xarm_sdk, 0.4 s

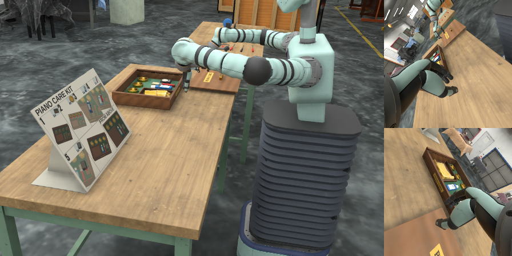R 516 -260 113, -1 2 -100, 87 49 0, 40, tips 13 13 104, 18 65 105, 3 66 105. L 506 253 201, 0 -1 -100, -19 98 -1, 19, tips 13 -24 105, 18 -55 106, 4 -55 106. Base. Camera 247 1619 725, 15 -88 -45, -98 -19 4
right.set_servo_cartesian([515.9, -260.5, 112.7, 180.0, -1.4, 119.4])
right.set_gripper_position(421)
right.move_thumb(12.6, 12.9, 104.3)
right.move_index(17.7, 65.3, 105.2)
right.move_middle(3.5, 65.6, 105.0)
left.set_servo_cartesian([506.4, 253.2, 200.7, -179.7, -0.3, -168.9])
left.set_gripper_position(196)
left.move_thumb(12.7, -23.8, 104.8)
left.move_index(18.0, -54.9, 105.5)
left.move_middle(3.5, -55.1, 105.5)
base.move(0.0, 0.0, 0.0)

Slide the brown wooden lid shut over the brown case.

right.set_servo_cartesian([486.9, -327.0, 101.5, 179.9, -0.2, 106.4])
right.set_gripper_position(419)
right.move_thumb(12.6, 12.7, 104.3)
right.move_index(17.7, 65.4, 105.1)
left.set_servo_cartesian([506.3, 253.4, 200.8, -179.6, -0.2, -168.9])
left.set_gripper_position(194)
left.move_thumb(12.8, -23.6, 104.9)
left.move_index(18.1, -55.3, 105.4)
left.move_middle(3.2, -55.7, 105.6)
base.move(-0.1, 0.1, 0.0)
